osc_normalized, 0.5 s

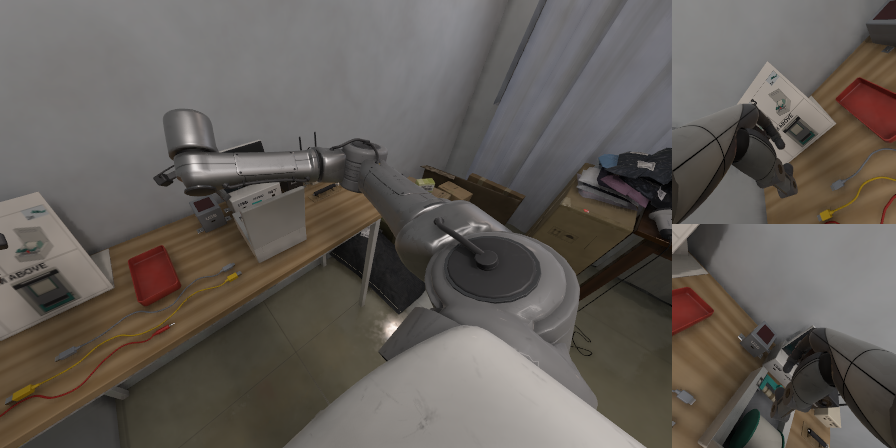R 702 -162 1083, 0 -23 -97, 100 0 0, 14, tips 16 30 122, 18 72 124, 7 47 80, -11 43 71. L 693 263 1083, 0 26 -97, -100 0 0, 13, tips 16 -30 122, 18 -72 124, 7 -47 80, -11 -44 71. Base. Head -42 44. Camera 118 -54 1462, 53 -48 -70, -67 -74 0

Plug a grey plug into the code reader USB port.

[-0.148, 0.415, -0.307, -0.160, -0.004, -0.005, 0.73, 0.000, 0.000, 0.000, 0.000, 0.000, 0.000, 0.000, 0.000, 0.000, 0.000, 0.000, 0.000, -0.057, 0.103, -0.377, 0.124, -0.008, 0.002, 0.74, 0.000, 0.000, 0.000, 0.000, 0.000, 0.000, 0.000, 0.000, 0.000, 0.000, 0.000, 0.000, 0.000, 0.000, 0.000, 0.000, 0.000]
